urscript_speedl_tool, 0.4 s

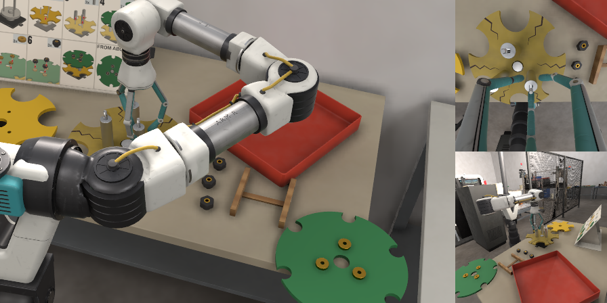R -144 990 1114, 0 100 -1, 70 0 -71, 38, tips 0 -25 199, 23 13 199, -22 13 199. Base. Camera 1140, 5 68 73, 100 -7 0

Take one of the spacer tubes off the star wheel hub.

speedl(in_tool([-0.001, 0.002, 0.018, 0.01, 0.00, -0.02]), a=5)
rq_move(243)
set_thumb([0.000, 0.026, -0.007])
set_index([-0.029, -0.017, -0.009])
set_middle([0.029, -0.018, -0.011])
set_base([0.000, 0.000, 0.000])
